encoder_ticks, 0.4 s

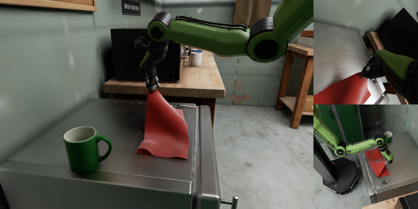R joints 23 26 78 -84 42, 545 -424 130, -15 4 -99, 62 -78 -12, 0, tips 16 43 126, 22 53 126, 4 55 127, -13 47 121. Torso joints 878. Camera 389 282 354, 18 -91 -37, -98 -19 -2
2313,2347,2933,1091,2531,0,16,43,126,22,53,126,4,55,127,-13,47,121,878

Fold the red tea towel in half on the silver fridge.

2417,2315,2706,1174,2494,0,16,59,120,20,42,122,4,48,124,-13,47,121,878
